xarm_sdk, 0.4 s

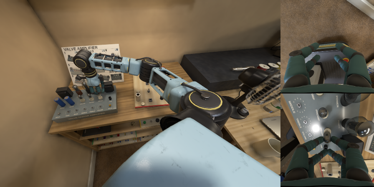R 559 -170 948, 0 0 -100, 70 -72 0, 14, tips 18 -15 130, 19 16 131, -19 6 128, -19 -5 128. L 51 316 418, -10 0 -99, 98 -17 -10, 40, tips 19 28 131, 19 -28 131, -19 -28 131, -19 27 131. Base. Head -47 50. Camera 105 -56 1398, 44 -47 -77, -73 -68 0
right.set_servo_cartesian([558.7, -170.1, 948.4, 179.8, -0.1, 44.1])
right.set_gripper_position(108)
right.move_thumb(18.3, -14.6, 130.3)
right.move_index(18.6, 15.7, 131.4)
right.move_middle(-18.6, 5.8, 127.7)
right.move_ring(-18.6, -4.7, 127.6)
left.set_servo_cartesian([50.9, 316.2, 417.6, -174.3, 1.0, 80.1])
left.set_gripper_position(306)
left.move_thumb(18.6, 28.1, 131.3)
left.move_index(18.6, -28.3, 131.3)
left.move_middle(-18.6, -27.6, 131.4)
left.move_ring(-18.6, 27.5, 131.4)
base.move(0.0, 0.0, 0.0)
head.move(-47.1, 50.1)

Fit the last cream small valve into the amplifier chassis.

right.set_servo_cartesian([559.2, -170.5, 946.6, 178.8, -0.5, 46.7])
right.set_gripper_position(4)
right.move_thumb(18.1, 4.0, 121.4)
right.move_index(20.1, -14.4, 115.3)
right.move_middle(-18.6, -12.0, 117.6)
right.move_ring(-18.6, 13.0, 117.4)
left.set_gripper_position(305)
left.move_thumb(18.6, 28.2, 131.3)
left.move_index(18.6, -27.9, 131.6)
left.move_middle(-18.6, -28.1, 131.6)
left.move_ring(-18.6, 28.0, 131.7)
